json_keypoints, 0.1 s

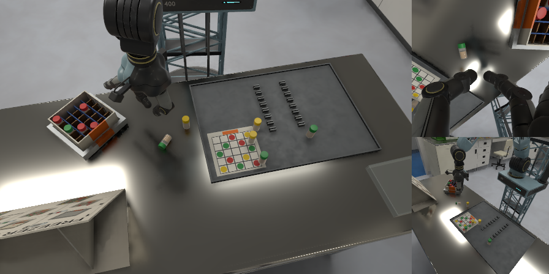R 580 -96 1006, -6 -7 -100, -63 -77 9, 11, tips 0 -18 176, 30 124 157, 0 16 178, -30 124 157. Camera 1022 31 1583, -51 2 -86, 4 100 0
{"arm": {"points": [586.2, -87.3, 1126.0, 589.2, -83.8, 1005.1, 569.9, -107.2, 1007.8], "thumb": [0.0, -18.0, 175.9], "index": [30.3, 124.5, 157.2], "middle": [0.0, 15.8, 178.1], "ring": [-30.3, 124.2, 157.2]}}

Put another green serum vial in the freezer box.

{"arm": {"points": [586.2, -86.4, 1125.9, 590.1, -82.3, 1005.0, 570.4, -107.5, 1007.8], "thumb": [0.0, -19.7, 175.9], "index": [30.3, 125.0, 157.1], "middle": [0.0, 17.4, 178.1], "ring": [-30.3, 125.1, 157.3]}}
